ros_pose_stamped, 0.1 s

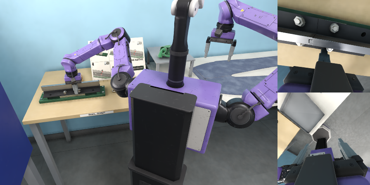R 336 -124 1169, 0 0 -100, 0 -100 0, 94. L 166 656 860, 0 0 -100, 58 -82 0, 0. Base. Camera -576 -133 1527, 75 35 -56, 42 -91 -1
right_pose: {position: {x: 0.3355, y: -0.1240, z: 1.1688}, orientation: {x: 1.000, y: 0.000, z: 0.000, w: 0.000}}
right_gripper: {position: 0.0940}
left_pose: {position: {x: 0.1664, y: 0.6562, z: 0.8599}, orientation: {x: 0.953, y: 0.303, z: 0.001, w: 0.001}}
left_gripper: {position: 0.0000}
base: {forward: 0.0000, left: 0.0000, turn_left: 0.000}

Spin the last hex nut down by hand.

right_pose: {position: {x: 0.3357, y: -0.1246, z: 1.1687}, orientation: {x: 1.000, y: 0.000, z: 0.000, w: 0.000}}
left_pose: {position: {x: 0.1685, y: 0.6622, z: 0.8597}, orientation: {x: 0.953, y: 0.303, z: 0.002, w: -0.001}}
left_gripper: {position: 0.0005}
base: {forward: 0.0001, left: 0.0000, turn_left: 0.000}
